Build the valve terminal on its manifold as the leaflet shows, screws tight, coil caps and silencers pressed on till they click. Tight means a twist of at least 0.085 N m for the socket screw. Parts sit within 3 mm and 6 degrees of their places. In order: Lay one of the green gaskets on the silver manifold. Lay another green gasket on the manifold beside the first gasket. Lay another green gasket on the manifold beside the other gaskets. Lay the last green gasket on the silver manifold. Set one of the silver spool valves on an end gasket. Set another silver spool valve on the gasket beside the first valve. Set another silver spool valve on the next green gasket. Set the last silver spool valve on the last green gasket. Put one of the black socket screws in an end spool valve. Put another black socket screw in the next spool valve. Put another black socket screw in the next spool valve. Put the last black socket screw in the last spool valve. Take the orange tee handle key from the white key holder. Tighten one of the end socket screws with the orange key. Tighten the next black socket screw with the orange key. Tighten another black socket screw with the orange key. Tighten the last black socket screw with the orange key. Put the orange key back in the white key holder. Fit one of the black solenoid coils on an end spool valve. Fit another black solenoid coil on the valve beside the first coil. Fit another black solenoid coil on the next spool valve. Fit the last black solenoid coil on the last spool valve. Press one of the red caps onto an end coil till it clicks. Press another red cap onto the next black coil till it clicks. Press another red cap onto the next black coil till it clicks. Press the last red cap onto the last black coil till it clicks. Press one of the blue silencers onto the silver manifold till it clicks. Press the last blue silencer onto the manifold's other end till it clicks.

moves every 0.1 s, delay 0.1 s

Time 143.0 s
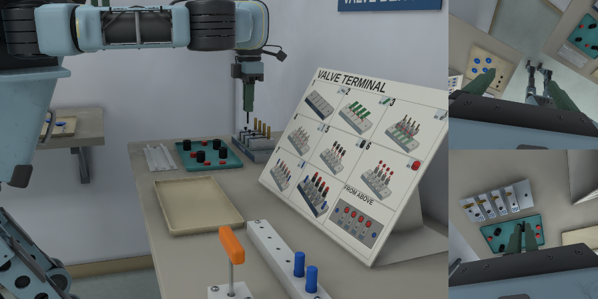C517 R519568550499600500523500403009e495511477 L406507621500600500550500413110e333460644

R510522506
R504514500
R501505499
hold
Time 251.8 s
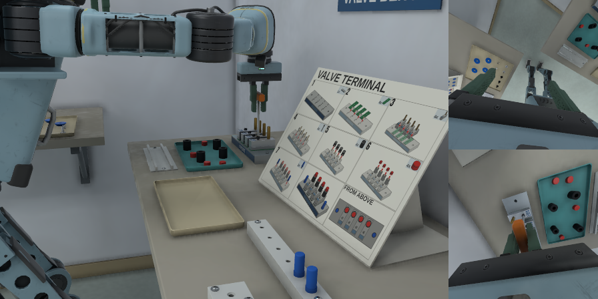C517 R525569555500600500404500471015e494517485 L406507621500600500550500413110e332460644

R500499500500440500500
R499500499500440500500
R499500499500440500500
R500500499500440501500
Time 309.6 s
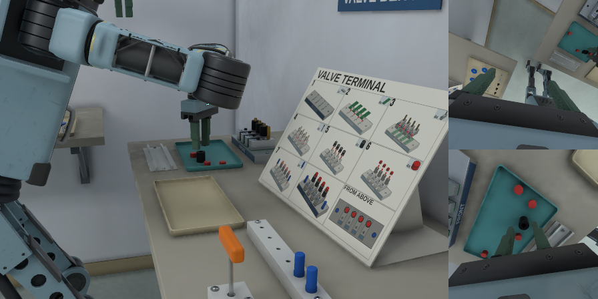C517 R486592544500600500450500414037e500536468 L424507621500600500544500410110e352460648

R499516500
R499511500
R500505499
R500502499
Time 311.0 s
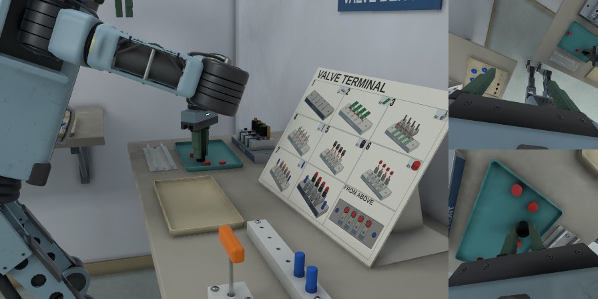C517 R486595543500600500450500414023e499538467 L424507621500600500544500410110e352460649

R518446506
R537458512
R552475516
R561488519
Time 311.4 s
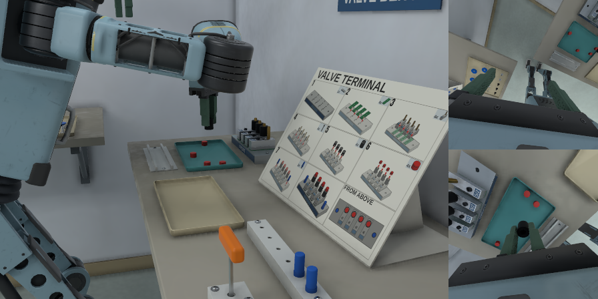C517 R494574546500600500450500414023e502528469 L424507621500600500544500410110e352460648

R564494521
R561499520
R555501516
R540507511
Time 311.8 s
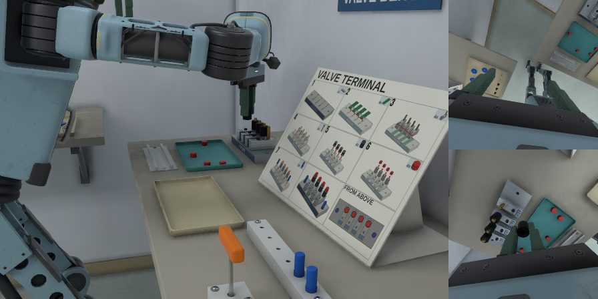C517 R520571554499600500450499414023e502523479 L424507621500600500544500410110e352460648

R525512507
R512509503
R504503501
hold
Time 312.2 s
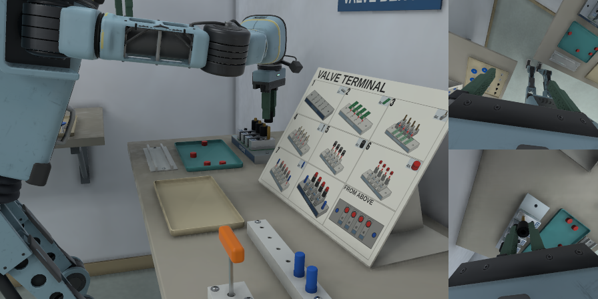C517 R532574557500600500450500414023e501523487 L424507621500600500544500410110e352460648

hold
hold
R500503500500500501500
R499506499
R499507499
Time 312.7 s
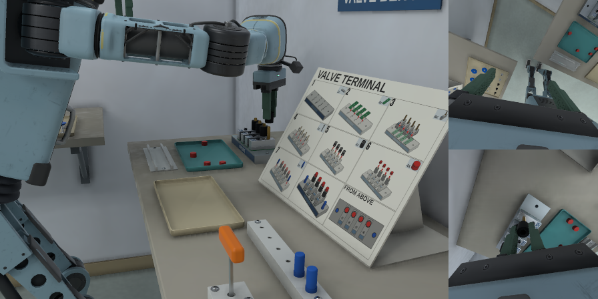C517 R532574557500600500450500414023e501523487 L424507621500600500544500410110e352460648

R499506499501500500500
R500505500
R500505500
hold
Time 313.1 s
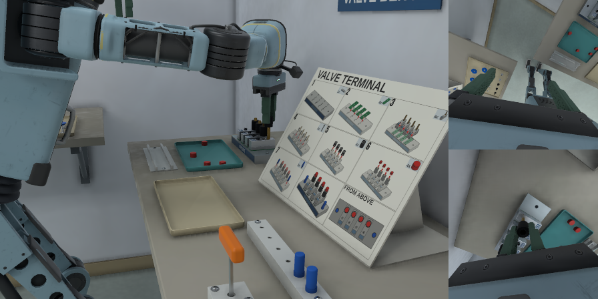C517 R532577557499600501450500414023e501525486 L424507621500600500544500410110e352460648

R500502500
hold
hold
R500506500
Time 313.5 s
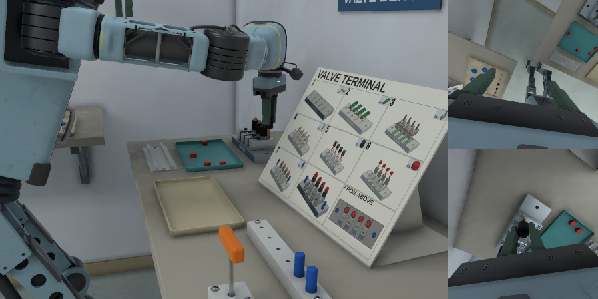C517 R532578557499600501450500414023e501525486 L424507621500600500544500410110e352460648

R500512499
R500516499
R500515499
R500511500
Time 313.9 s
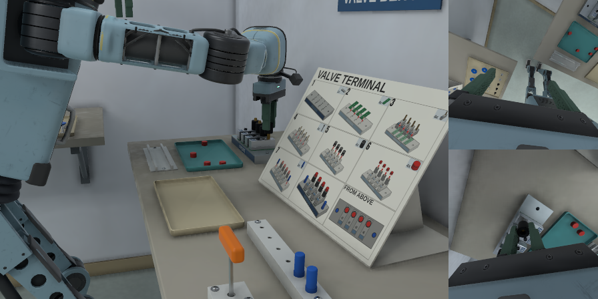C517 R532582556499600501450500414023e501527486 L424507621500600500544500410110e352460648

R500506500
R500503500
hold
hold
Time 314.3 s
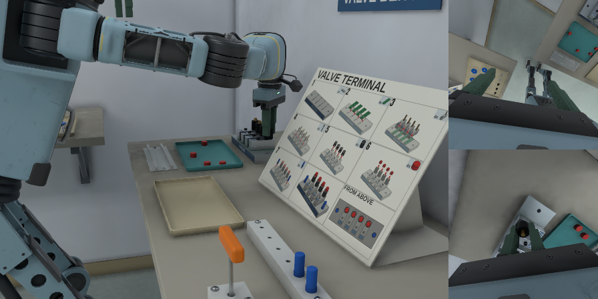C517 R532586557499600501450500414023e501529486 L424507621500600500544500410110e352460648

R500500500500500500514
R500500500500500500508
hold
hold
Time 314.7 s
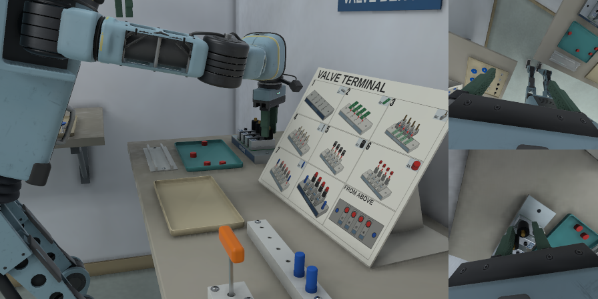C517 R532586557500600501450500414031e501529486 L424507621500600500544500410110e352460648

hold
hold
R500482500
R496466502500502500500
R480468512500511500500
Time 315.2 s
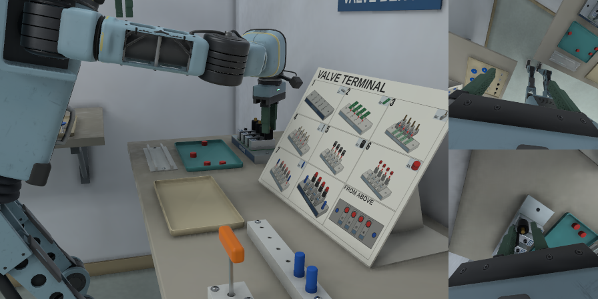C517 R532581557500600501449501414031e501528486 L424507621500600500544500410110e352460648

R461483521499521500500
R451493528499525500500
R449498530500524500500
R447502530500524500500
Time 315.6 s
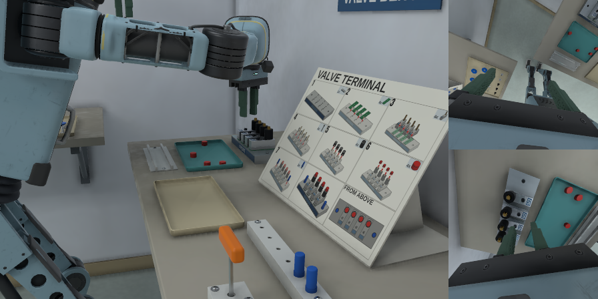C517 R516574566500600500427500432031e501525489 L424507621500600500544500410110e352460648

R447504530500525500500
R450511528500527500500
R455518524500526501500
R467527518500517501500
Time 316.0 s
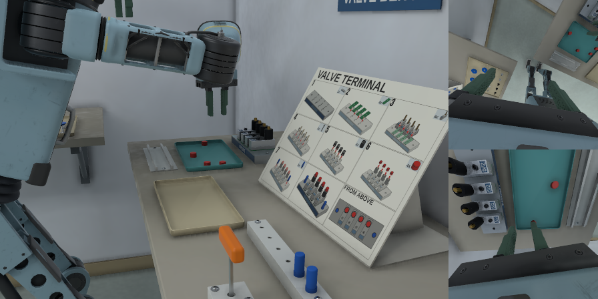C517 R494577579500600500407501464031e497528500 L424507621500600500544500410110e352460648

R480533511500507500500
R492532505500502500500
R498525502
R500514501
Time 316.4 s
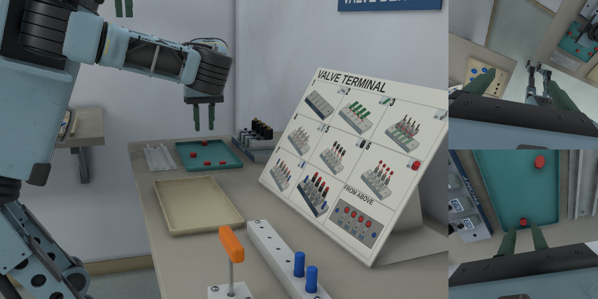C517 R486590583500600500403500475031e492536506 L424507621500600500544500410110e352460648

hold
hold
hold
hold
R499513501500502500500
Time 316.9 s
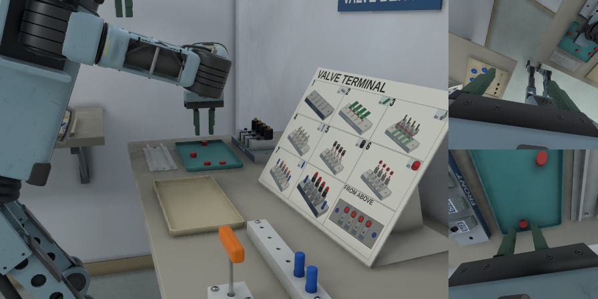C517 R486592583500600500403500474031e492537506 L424507621500600500544500410110e352460648

R499524503500503500500
R499521502500502500500
R501509501
hold
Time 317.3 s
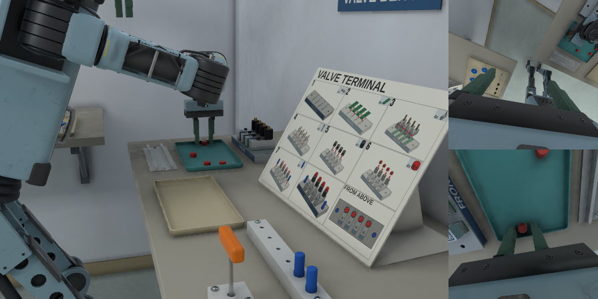C517 R486599584500600500403500477031e490540507 L424507621500600500544500410110e352460648

hold
R500500500500500500478
hold
hold
hold
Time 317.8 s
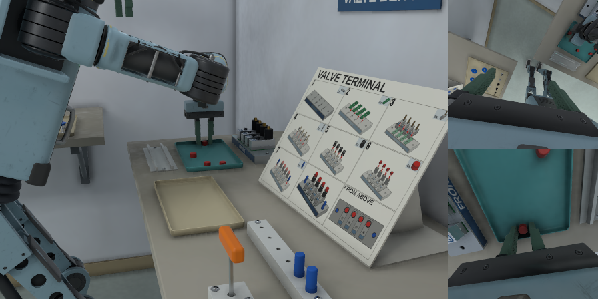C517 R486600584500600500403500477018e490541507 L424507621500600500544500410110e352460648

hold
hold
R500485499
R501469499
R506455500
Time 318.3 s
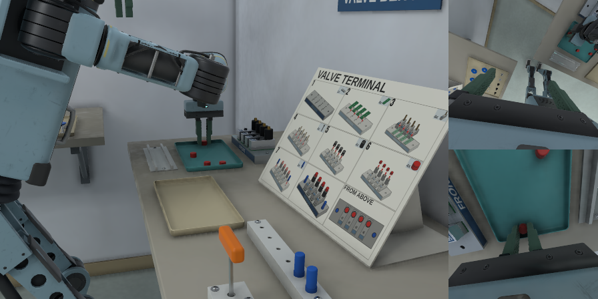C517 R486598584500600500403500477017e490540507 L424507621500600500544500410110e352460648

R510451500500498500500
R516459501500486500500
R520474501499473500500
R524485501499465500500
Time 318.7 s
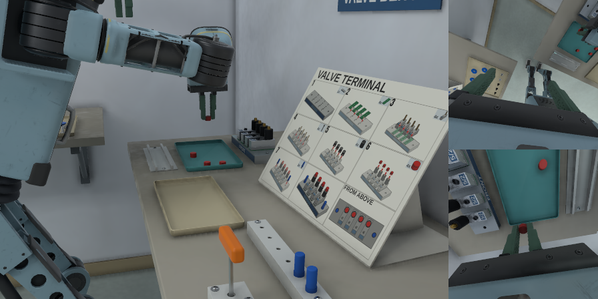C517 R490579584500600501405500469017e494530507 L424507621500600500544500410110e352460648

R527489501500461500500
R530493501500460500500
R534495501500460500500
R538497501500461500500
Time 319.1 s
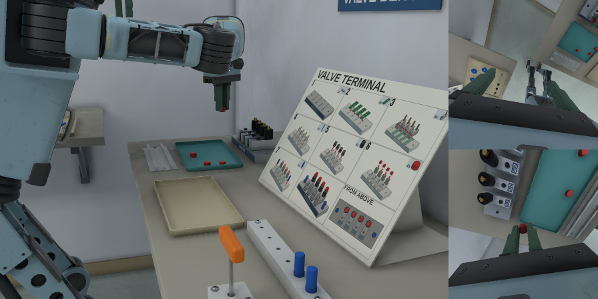C517 R502574584500600500435500424017e494524508 L424507621500600500544500410110e352460648

R543498501501462500500
R540500501501461499500
R532501501500460499500
R521504500500466499500
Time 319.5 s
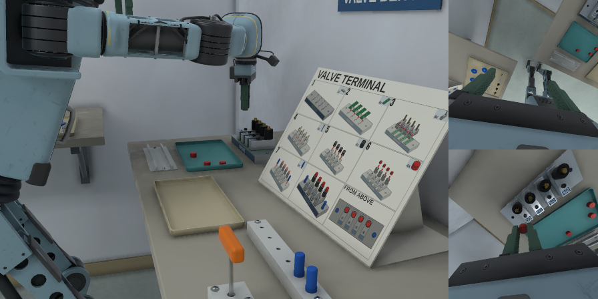C517 R519573584499600500487500401017e493520512 L424507621500600500544500410110e352460648

R511509500500476500500
R504509500500486500500
R501504500
hold
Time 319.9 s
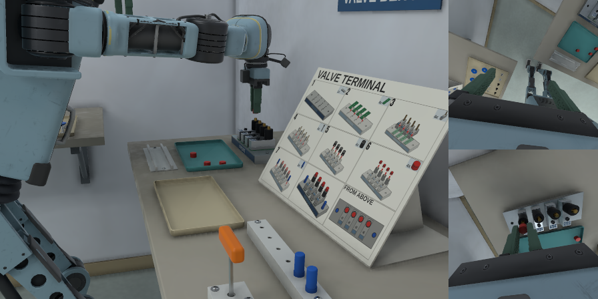C517 R525576584499600500525500403017e491520515 L424507621500600500544500410110e352460648

hold
hold
R500504500
R500507499
R500508499
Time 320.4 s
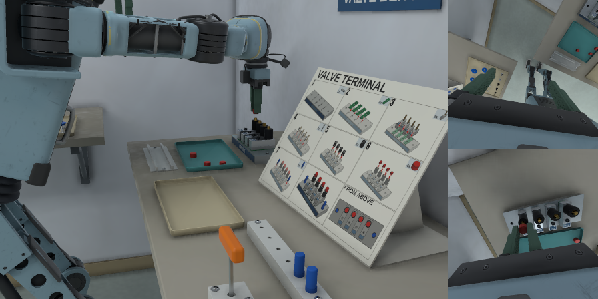C517 R525576584500600500525500403017e491520515 L424507621500600500544500410110e352460648

R501506500
R500506500
R500506500
hold
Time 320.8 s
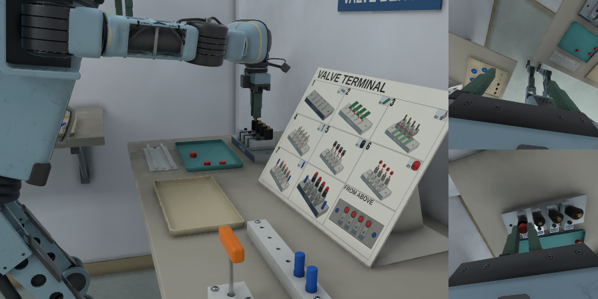C517 R525579584500600500525500403017e491521515 L424507621500600500544500410110e352460648

hold
hold
R501503500
R501505500
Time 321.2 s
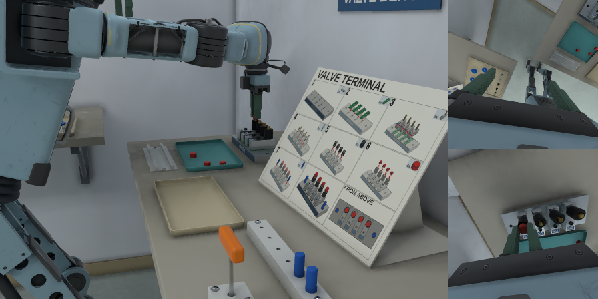C517 R525580584500600500525500403017e490522515 L424507621500600500544500410110e352460648

hold
R501503500
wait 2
R501500500
hold
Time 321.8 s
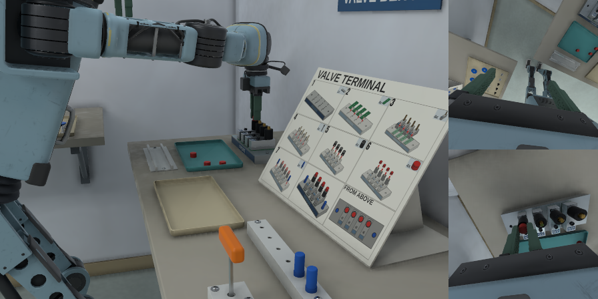C517 R525581584500600500525500403017e490522516 L424507621500600500544500410110e352460648

hold
hold
R500500500
hold
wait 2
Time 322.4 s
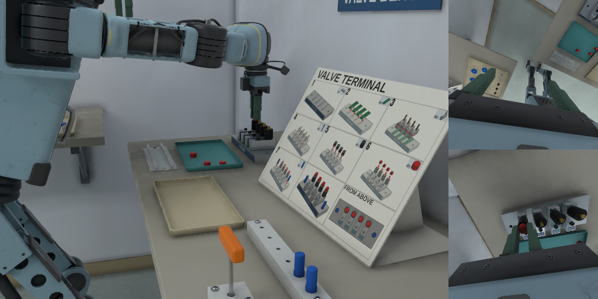C517 R525581584500600500525500403017e490522515 L424507621500600500544500410110e352460648

R500500500500500500514
R500500500500500500510
hold
hold
hold
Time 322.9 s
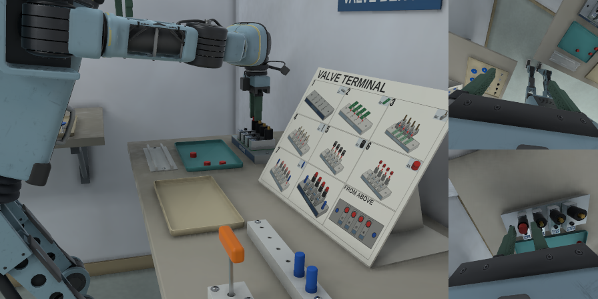C517 R525581584500600500525500403031e490522515 L424507621500600500544500410110e352460648

hold
hold
hold
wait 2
R496486496
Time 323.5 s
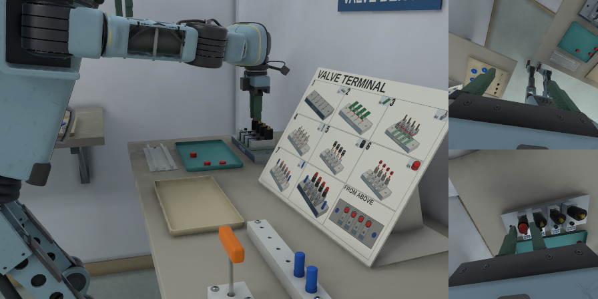C517 R525581584500600500525500403027e490522515 L424507621500600500544500410110e352460648

R490475492
R480479485
R470492479
R464498475500500500505
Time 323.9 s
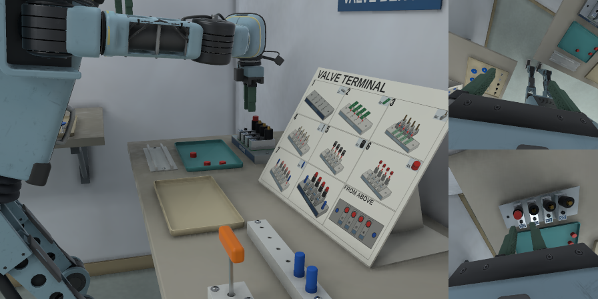C517 R519573580500600500525500403027e495520508 L424507621500600500544500410110e352460648

R457500471
R451501467
R449501465499500501497
R451504466
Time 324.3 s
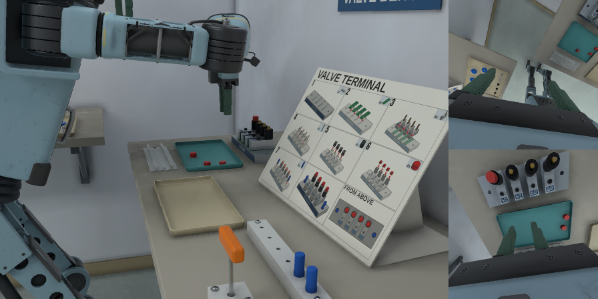C517 R500573567501600501525500403032e500522492 L424507621500600500544500410110e352460649

R456513470
R463524475
R474532483
R485535491
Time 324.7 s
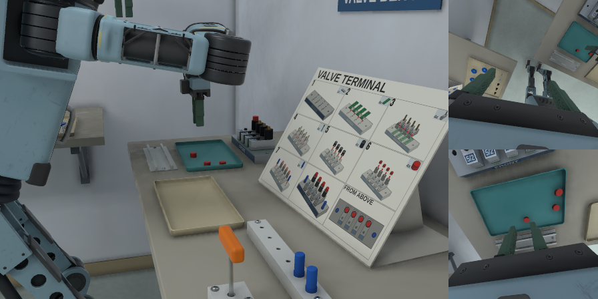C517 R482580555501600500525500403029e502527481 L424507621500600500544500410110e352460649

R494532496
R498524499500500501504
R499512500
hold
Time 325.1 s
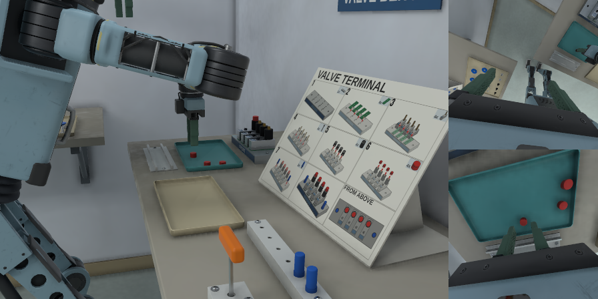C517 R480592554500600500525500403033e500534479 L424507621500600500544500410110e352460649

R500500500500500500497
hold
hold
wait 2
R501513499
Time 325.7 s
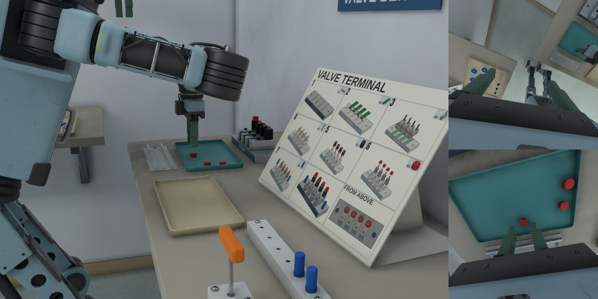C517 R480592554500600500525500403030e500535479 L424507621500600500544500410110e352460648

R501525499
R500521499
R500509501
R500503501
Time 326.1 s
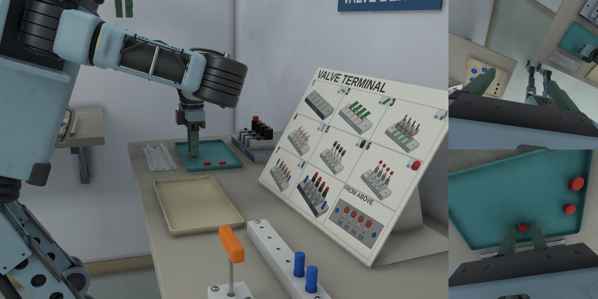C517 R480599553499600500525500403030e499538479 L424507621500600500544500410110e352460648

hold
hold
R500500500500500500478
hold
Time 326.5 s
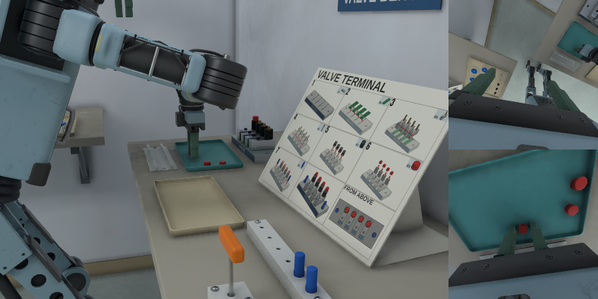C517 R480600554500600500525500403030e499538479 L424507621500600500544500410110e352460648

hold
hold
hold
hold
R500484500
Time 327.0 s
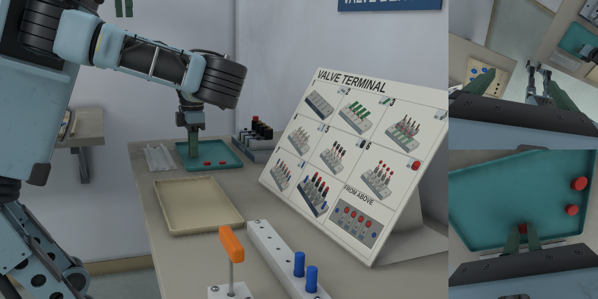C517 R480600554500600500525500403017e499538479 L424507621500600500544500410110e352460648

R500467500
R503453500
R508449502
R524456509
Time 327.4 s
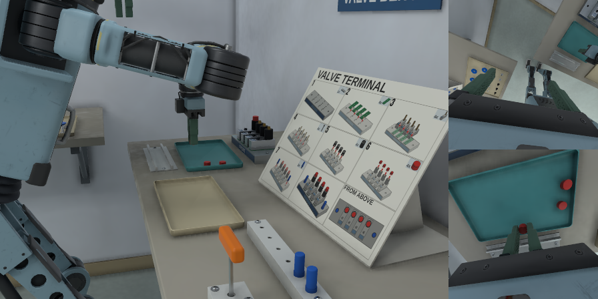C517 R480588554500600500525500403017e501533479 L424507621500600500544500410110e352460648

R539468516
R548482522
R552492525
R554497526
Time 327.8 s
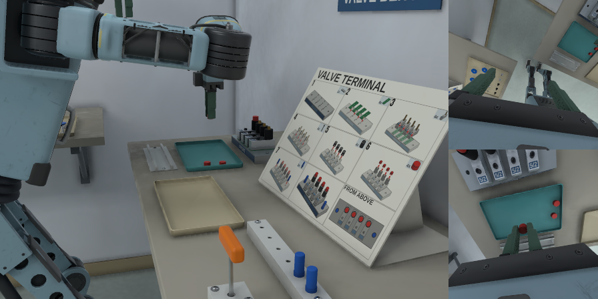C517 R495573560499600500525500403017e502524483 L424507621500600500544500410110e352460648

R555498526
R552500524
R546503521
R534509516
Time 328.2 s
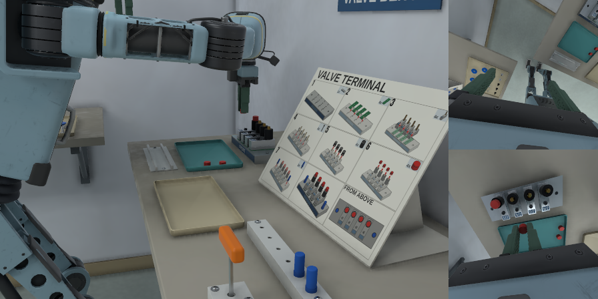C517 R518572570498600500525500403017e499521496 L424507621500600500544500410110e352460648

R520512510
R509510504
R503504501
R501501500500500499500
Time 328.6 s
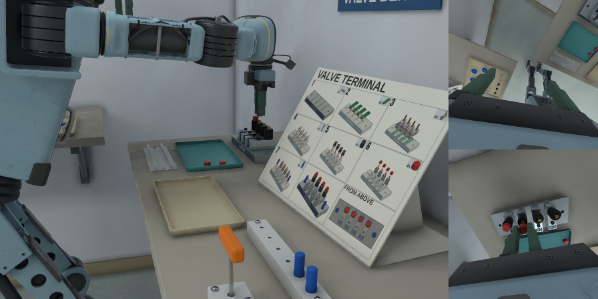C517 R527576575499600500525500403017e496521504 L424507621500600500544500410110e352460648

hold
hold
R500503501
R499506502
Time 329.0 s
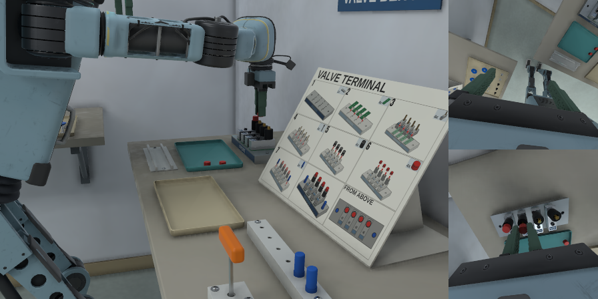C517 R528576575500600500525500403017e496521504 L424507621500600500544500410110e352460648

R499508502
R500507501
R500506500
R500505500
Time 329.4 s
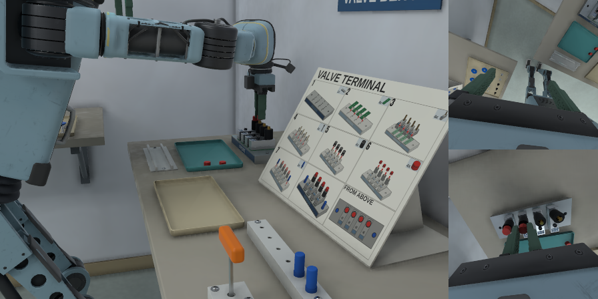C517 R528579575500600500525500403017e496522505 L424507621500600500544500410110e352460648

R500503500
hold
hold
hold
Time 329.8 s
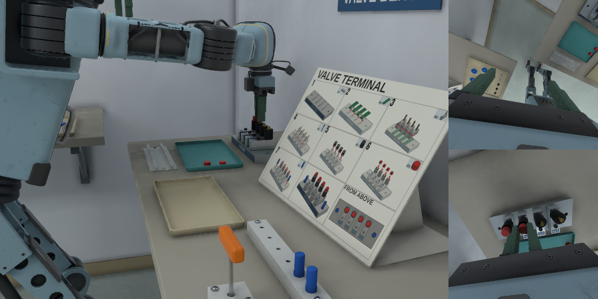C517 R528580575500600500525500403017e496523505 L424507621500600500544500410110e352460648

R501503500
R501505500
hold
hold
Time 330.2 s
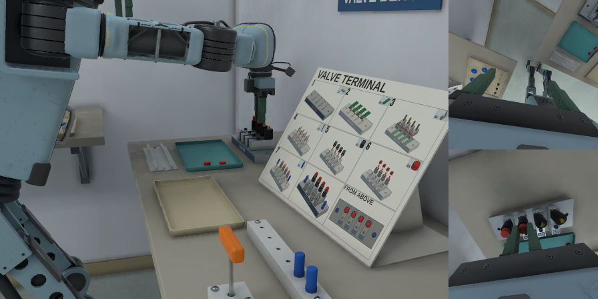C517 R528581575500600500525500403017e495523505 L424507621500600500544500410110e352460648

hold
R501500500
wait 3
R500500500500500500500
hold
hold
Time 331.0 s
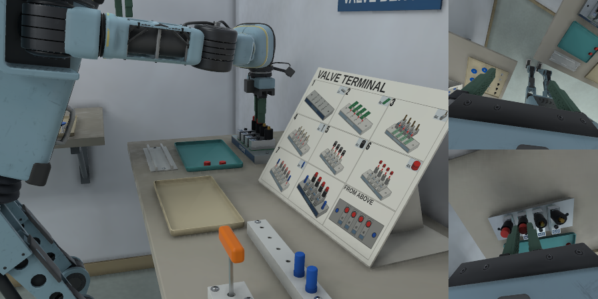C517 R527581575500600500525500403017e496523505 L424507621500600500544500410110e352460648

hold
R500500500500500500515
R500500500500500500510
hold
hold
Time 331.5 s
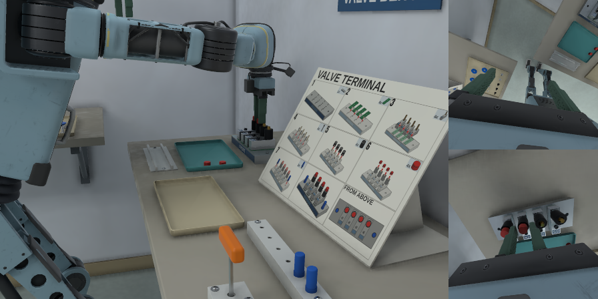C517 R527581575500600500525500403027e496523505 L424507621500600500544500410110e352460648

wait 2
R498485498500502500500
R495471495500507500504
R486475484500516500500
R475489473500525500500
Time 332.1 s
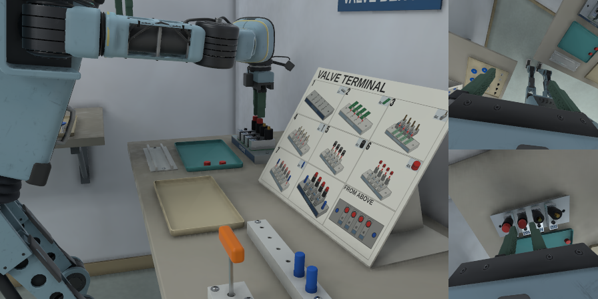C517 R527575574500600500521500402029e497520503 L424507621500600500544500410110e352460648

R469497465500530500500
R465500459500534500500
R461504455500537501500
R458505454500540501500
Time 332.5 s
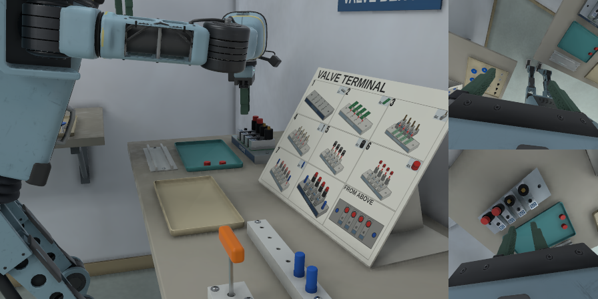C517 R514572561501600500479500402031e502522484 L424507621500600500544500410110e352460649

R458507455500542501500
R461512458500543501500
R466520462499541501500
R476530472499526501500
